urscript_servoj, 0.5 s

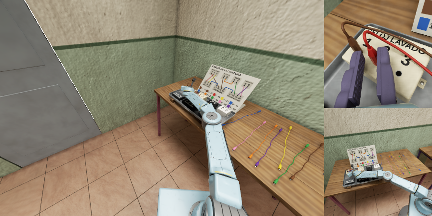R joints 14 85 78 38 46 -45 87, 954 -25 102, 93 -25 -28, -26 -97 0, 17. Torso joints 464. Base. Camera 24 190 621, 76 5 -64, 6 -100 0
servoj([0.2518, 1.4811, 1.3608, 0.6556, 0.8067, -0.7875, 1.5100])
rq_move(195)
set_torso([0.464])
set_base([0.000, 0.000, 0.0000])

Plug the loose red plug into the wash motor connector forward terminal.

servoj([0.3068, 1.4621, 1.3661, 0.7864, 0.7911, -0.8626, 1.5864])
rq_move(196)
set_base([0.000, 0.000, 0.0006])
